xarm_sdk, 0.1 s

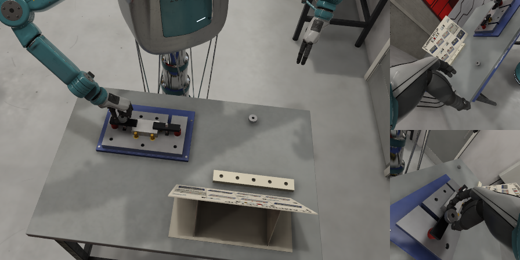R 262 -334 112, 0 0 -100, 48 88 0, 11, tips -3 28 124, 32 63 125, 6 45 69. L 374 369 259, 1 1 -100, -63 77 0, 83, tips 15 2 125, 21 -95 126, 4 -96 125. Base. Camera 1033 -456 1180, -47 27 -84, 44 90 4
right.set_servo_cartesian([262.2, -334.5, 111.8, -180.0, -0.1, 151.6])
right.set_gripper_position(94)
right.move_thumb(-2.6, 28.0, 124.1)
right.move_index(32.3, 62.6, 125.1)
right.move_middle(6.4, 44.6, 69.3)
left.set_servo_cartesian([374.1, 369.4, 259.0, 180.0, 0.8, -140.7])
left.set_gripper_position(732)
left.move_thumb(14.7, 2.1, 124.5)
left.move_index(21.3, -95.5, 125.6)
left.move_middle(4.0, -95.8, 125.2)
base.move(0.0, 0.0, 0.0)

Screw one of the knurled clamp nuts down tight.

right.set_servo_cartesian([262.4, -334.5, 111.8, -180.0, -0.1, 151.6])
right.set_gripper_position(0)
right.move_thumb(5.0, 36.3, 124.7)
right.move_index(26.9, 54.3, 123.6)
right.move_middle(6.4, 44.6, 69.0)
left.set_servo_cartesian([373.9, 369.6, 259.1, 180.0, 0.8, -140.7])
left.set_gripper_position(729)
left.move_thumb(14.8, 2.1, 124.6)
left.move_middle(4.0, -95.6, 125.2)
